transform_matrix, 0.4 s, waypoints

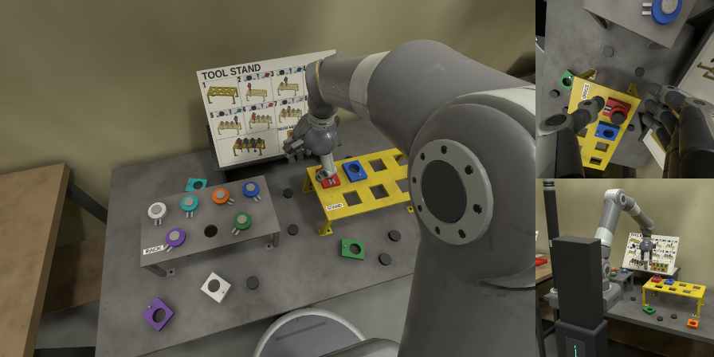R 598 -79 255, 0 -1 -100, 95 31 0, 67, tips 0 -46 176, 30 45 178, 0 44 178, -30 44 178. Base. Camera 222 151 839, 52 -14 -84, -27 -96 0
matrix: -0.305 0.952 0.003 0.598 0.952 0.305 -0.005 -0.079 -0.006 0.001 -1.000 0.255; gripper: 0.067; thumb: 0.000 -0.046 0.176; index: 0.030 0.045 0.178; middle: 0.000 0.044 0.178; ring: -0.030 0.044 0.178
base: 0.000 0.000 0.000

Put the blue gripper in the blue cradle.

matrix: -0.687 0.726 0.001 0.605 0.726 0.687 -0.007 -0.027 -0.006 -0.004 -1.000 0.255; gripper: 0.068
